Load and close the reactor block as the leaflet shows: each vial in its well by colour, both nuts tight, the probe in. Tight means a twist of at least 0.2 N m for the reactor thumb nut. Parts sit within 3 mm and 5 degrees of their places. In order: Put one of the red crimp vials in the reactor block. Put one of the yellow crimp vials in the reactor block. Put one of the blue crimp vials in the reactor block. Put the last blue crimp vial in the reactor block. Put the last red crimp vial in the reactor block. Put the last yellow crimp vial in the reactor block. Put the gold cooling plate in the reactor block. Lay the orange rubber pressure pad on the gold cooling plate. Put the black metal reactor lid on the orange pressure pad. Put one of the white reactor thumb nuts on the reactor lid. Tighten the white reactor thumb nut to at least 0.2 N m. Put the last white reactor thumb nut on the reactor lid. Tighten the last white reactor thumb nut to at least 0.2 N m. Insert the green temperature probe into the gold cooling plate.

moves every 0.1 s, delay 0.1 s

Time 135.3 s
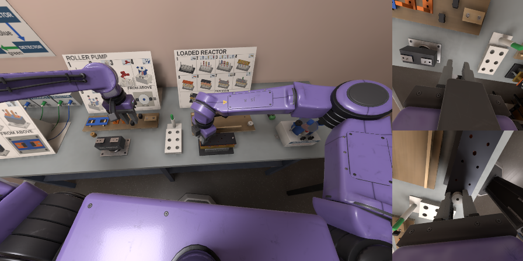C558 R510632319500600500554500416024e588555298 L434617332500600500600500507025e386532270 E505559

hold
R499500500500501500514
hold
hold
hold
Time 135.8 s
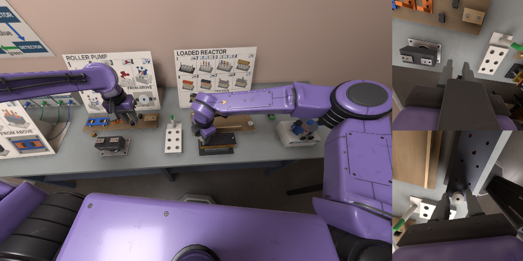C559 R510632319500600500553500415038e588555298 L434617332500600500600500507025e386532270 E505559

R501499499
R501493499
R501485500500499500500
R504481502500495500497
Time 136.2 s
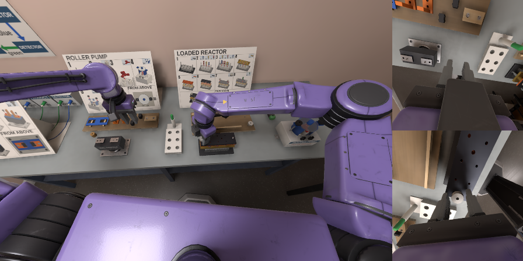C559 R510630318500600500553500415038e588554298 L434617332500600500600500507025e386532270 E505559

R509482505500489500500
R519489509500477500500
R527495513500467500500
R534499516500458500500
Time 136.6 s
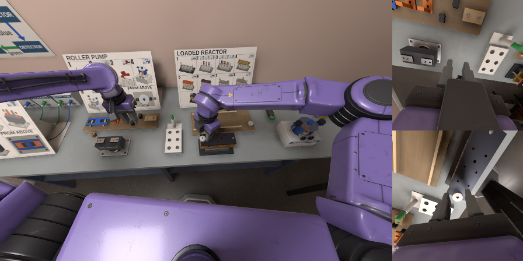C558 R515626321500600500571500429035e593551295 L434617332500600500600500507025e386532270 E505559

R536499518500455500500
R538500518500453500500
R537500518500453500500
R538500518500453500500
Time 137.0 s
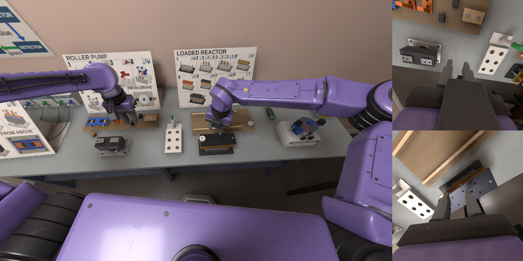C559 R528626327500600499597500477035e600550291 L434617332500600500600500507025e386532270 E505559

R538500518500453500500
R538499518500453500500
R537500518500453500500
R537499518500453500500
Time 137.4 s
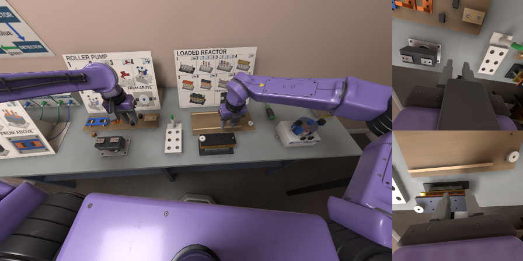C559 R541626333500600499595501532035e606549286 L434617332500600500600500507025e386532270 E505559

R537500518500453500500
R538500518500453500500
R537500518501453500500
R538500518501453500500
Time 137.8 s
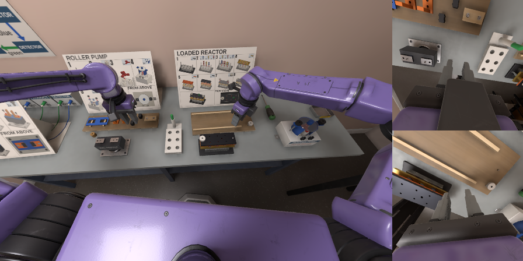C559 R554626340500600499563501578035e611548282 L434617332500600500600500507025e386532270 E505559

R537500518500452500500
R538500519500452500500
R537501518500453500500
R536509517500455500500
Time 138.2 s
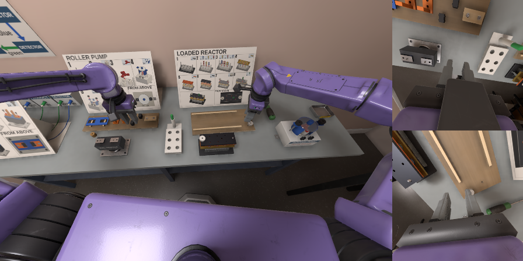C559 R567626346500600499511501599035e614549280 L434617332500600500600500507025e386532270 E505559

R533518516500458500500
R525530512500468500500
R516537508500479500500
R508534503501490499500
